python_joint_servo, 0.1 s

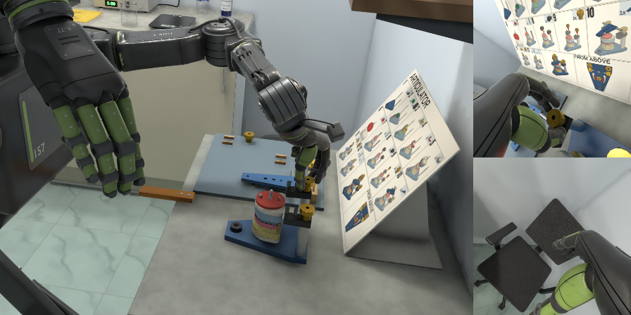R joints 148 61 -95 113 -84 114 -105, 357 -310 378, 0 0 -100, 86 -51 0, 96, tips 15 -12 123, 21 106 124, 4 106 125, -13 107 122, -28 104 102. L joints 100 18 -98 80 68 -105 118, 570 137 122, 0 0 -100, -48 -88 0, 30, tips 15 -24 124, 24 -69 125, 7 -70 125, -10 -41 66, -21 -39 60. Torso joints 380. Base. Camera 583 -726 645, -16 85 -49, 97 22 7
right.servo_j([2.581, 1.063, -1.658, 1.974, -1.465, 1.998, -1.837])
right.gripper.move(0.096)
right.move_thumb(0.015, -0.012, 0.123)
right.move_index(0.021, 0.106, 0.124)
right.move_middle(0.004, 0.106, 0.125)
right.move_ring(-0.013, 0.107, 0.122)
right.move_little(-0.028, 0.104, 0.102)
left.servo_j([1.751, 0.317, -1.715, 1.392, 1.193, -1.841, 2.063])
left.gripper.move(0.030)
left.move_thumb(0.015, -0.024, 0.124)
left.move_index(0.024, -0.069, 0.125)
left.move_middle(0.007, -0.070, 0.125)
left.move_ring(-0.010, -0.041, 0.066)
left.move_little(-0.021, -0.039, 0.060)
torso.move(0.380)
base.move(0.000, 0.000, 0.000)

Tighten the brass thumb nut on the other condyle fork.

right.servo_j([2.582, 1.063, -1.657, 1.974, -1.463, 1.999, -1.835])
left.servo_j([1.805, 0.203, -1.831, 1.203, 1.381, -1.897, 2.278])
left.gripper.move(0.028)
left.move_thumb(0.015, -0.026, 0.124)
left.move_index(0.024, -0.067, 0.125)
left.move_middle(0.007, -0.068, 0.125)
left.move_little(-0.021, -0.039, 0.059)
